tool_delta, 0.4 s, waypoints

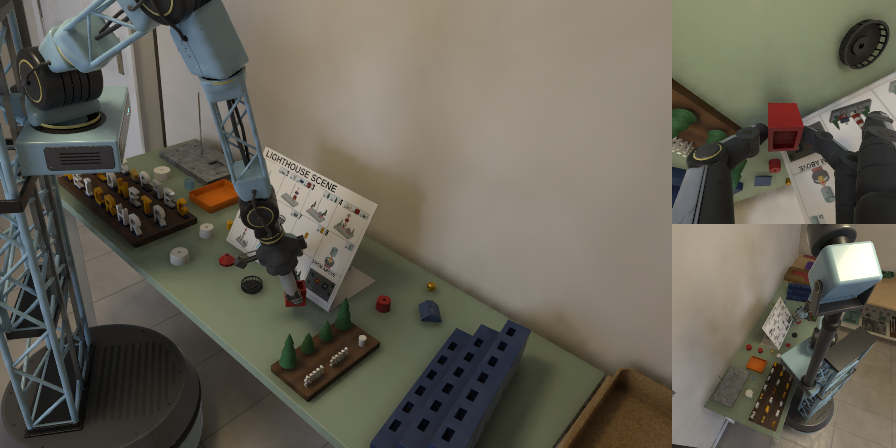R -32 866 1058, 30 94 19, -21 -13 97, 38, tips 0 -32 176, 30 111 168, 0 29 178, -30 111 168. Base. Camera 951, 4 54 84, 100 -8 0

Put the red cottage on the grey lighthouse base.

R532602466489511468485t500509498i500497502m500489497r500498501 B500500500
